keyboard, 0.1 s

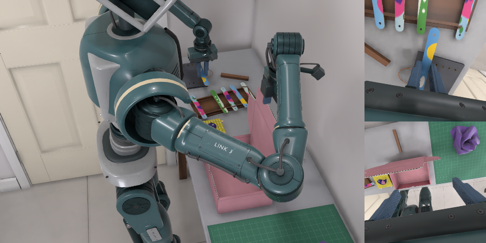R 217 754 801, 0 100 0, 23 0 -97, 110. L 49 1073 1398, 0 100 0, -97 0 -24, 17. Base. Camera 1141, -2 69 72, 100 3 0

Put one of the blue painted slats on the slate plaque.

L> a2 f3 w14 e1 x4
